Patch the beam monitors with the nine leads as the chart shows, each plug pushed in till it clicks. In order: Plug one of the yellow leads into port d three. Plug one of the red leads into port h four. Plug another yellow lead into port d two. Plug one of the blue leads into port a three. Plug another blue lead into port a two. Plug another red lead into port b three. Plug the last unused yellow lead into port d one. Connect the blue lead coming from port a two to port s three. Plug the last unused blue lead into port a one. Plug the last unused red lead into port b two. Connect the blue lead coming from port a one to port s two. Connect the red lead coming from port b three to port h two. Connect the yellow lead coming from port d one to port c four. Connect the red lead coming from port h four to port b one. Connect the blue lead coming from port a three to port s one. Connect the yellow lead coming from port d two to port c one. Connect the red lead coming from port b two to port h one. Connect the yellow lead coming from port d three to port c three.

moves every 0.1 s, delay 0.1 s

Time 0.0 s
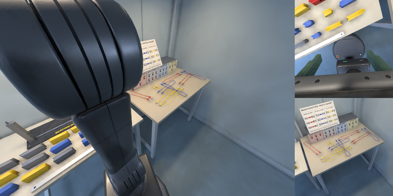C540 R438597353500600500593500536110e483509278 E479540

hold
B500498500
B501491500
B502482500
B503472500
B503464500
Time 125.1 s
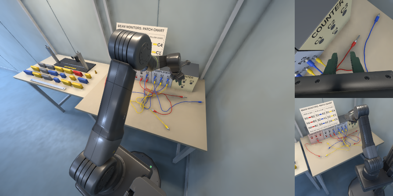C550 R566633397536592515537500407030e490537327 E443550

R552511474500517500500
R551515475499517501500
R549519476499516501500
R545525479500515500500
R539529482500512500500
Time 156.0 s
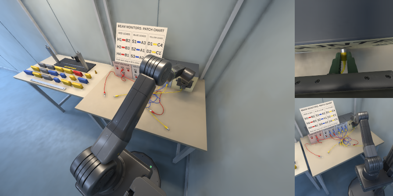C550 R576659412513591538595500468013e507559336 E443550

hold
R498498498
R496492495
R492484492
R480475489500499500500
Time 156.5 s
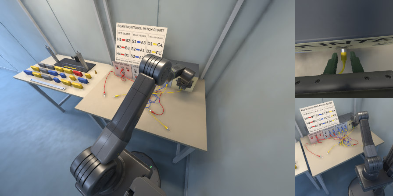C550 R575657411513591539595500468030e506555334 E443550

R467470488500496500500
R456471490500489500500
R450476494500482500500
R450481497499477500500
R452485499499474501500
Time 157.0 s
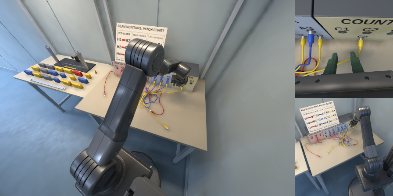C550 R554643407506591541599499488030e494538327 E443550

R454489501499472501500
R455490501500471500500
R455491501500471500500
R455492501500472501500
R455494501499472501500
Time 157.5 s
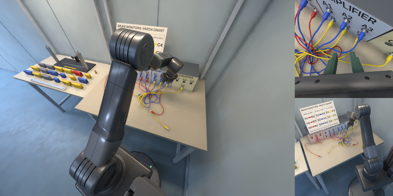C550 R530637407484591538592499539030e487533325 E443550

R455494501500472500500
R456494501500472500500
R456495500500472500500
R456496500500472500500
R456497501500472500500
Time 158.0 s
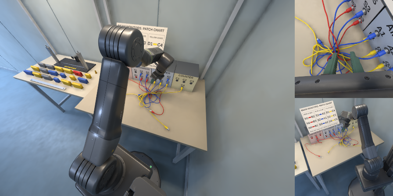C550 R506635408468591525559499581030e479532327 E443550

R457498501499472501500
R457498501499472501500
R458499500500472500500
R458500500500472500500
R458500501500472500500
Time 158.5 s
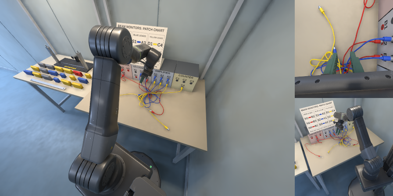C550 R483634408460592504509500600030e469535333 E443550

R458501501500472500500
R459502500500472500500
R460503500500472500500
R460503501500472501500
R460504501500472500500
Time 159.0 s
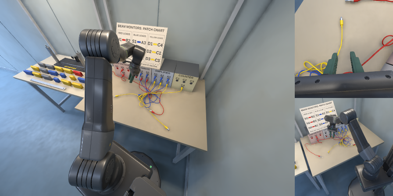C550 R460635409464592482457500590030e457539340 E443550

R461506501500472500500
R461506501500472500500
R462507501500473500500
R462508501500473500500
R463509501500472501500
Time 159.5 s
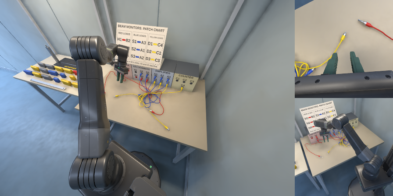C550 R439639410478592466417501555030e442547346 E443550

R463510501500472501500
R462511501501473500500
R462513501501474500500
R461516500500476500500
R461519500500480500500
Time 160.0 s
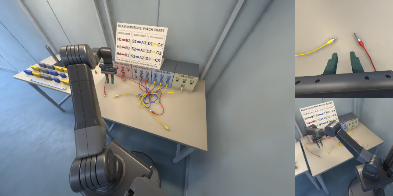C550 R418646411497592460400500506030e425557350 E443550

R466520498500487500500
R475519496500493500500
R486516495
R494512495501499501500
R498506496
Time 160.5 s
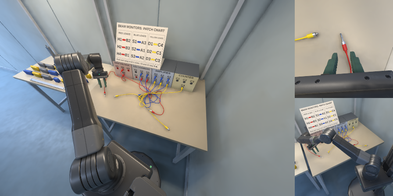C550 R404656410505591460401500488030e417564350 E443550

hold
R500499499
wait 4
R501499498
hold
hold
hold
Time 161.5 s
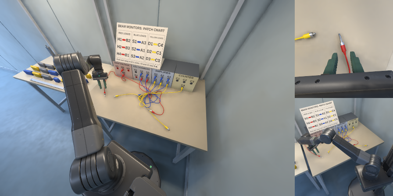C550 R404658410505592460401500488030e416563350 E443550

R502503495
R504508492499500500500
R504512490
R503515489
R502514490500500499500
R502511493
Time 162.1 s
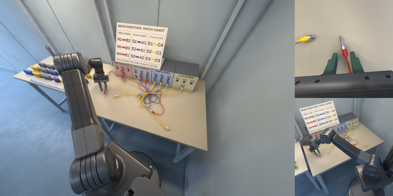C550 R406664405505591459401500488030e416563350 E443550

R501508495
R501506496500500500470
hold
hold
hold
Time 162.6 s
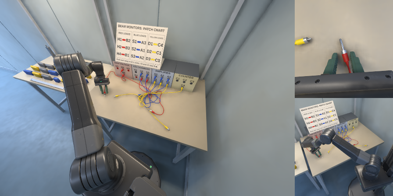C550 R406668404505591459401501488030e416564350 E443550

hold
hold
R500498499
R500491501
R501481503500501500500
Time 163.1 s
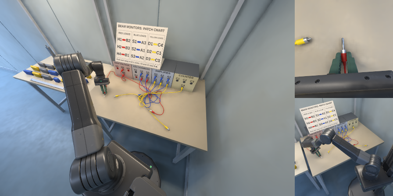C550 R406666404505591459401501488013e416564350 E443550

R504469503500507500500
R507460501500514500500
R508461497501522501500
R509468493500528501500
R509474492500530500500
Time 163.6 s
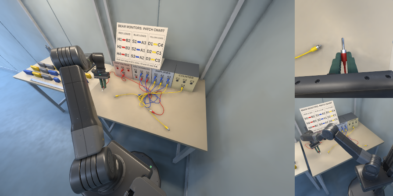C550 R409648404492591460402500520013e424552346 E443550

R510478491500530500500
R511480490500530500500
R514481490500530500500
R516483491500530500500
R517485491500530500500
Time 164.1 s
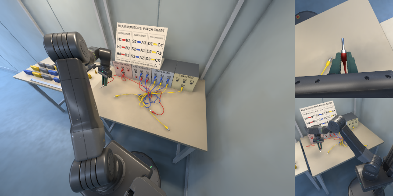C550 R416638400471591471429500570013e435537336 E443550

R519488492500530500500
R522491494500530500500
R523493496500530500500
R524495499500530500500
R525498503500530499500
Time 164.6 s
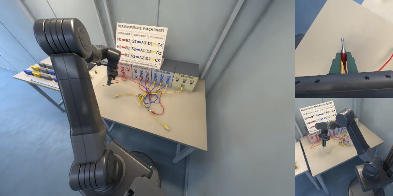C550 R428634398460591491479500598013e444527326 E443550

R525500506500530499500
R524501510501530500500
R524502513501530500500
R522503516500530500500
R521503518500530499500
